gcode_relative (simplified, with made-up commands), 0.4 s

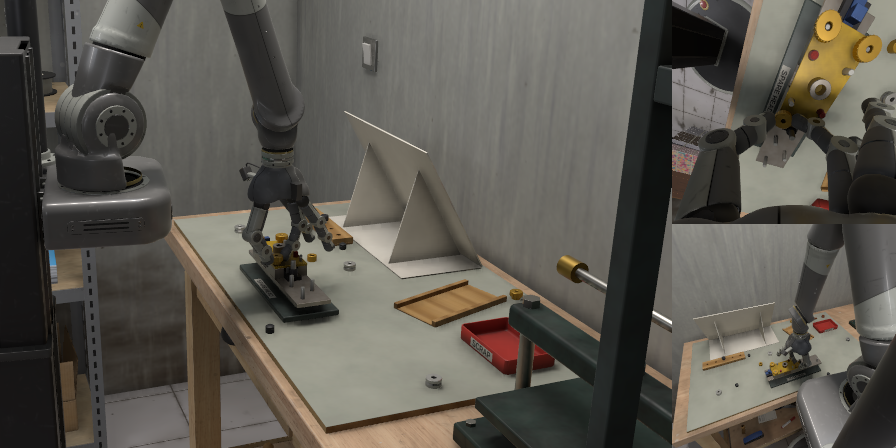R 373 93 103, 0 1 -100, 89 46 1, 19, tips 0 -23 175, 30 107 170, 0 19 177, -30 106 171. Base. Camera 55 -1498 707, 25 91 -32, 97 -25 3

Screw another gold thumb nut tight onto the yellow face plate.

G91 G1 X0.2 Y-0.3 Z0.4 A-0.2 B0.4 C-27.7 S4.6
M100 (index) 0.0 -4.0 2.4
M100 (ring) 0.0 -5.5 2.3
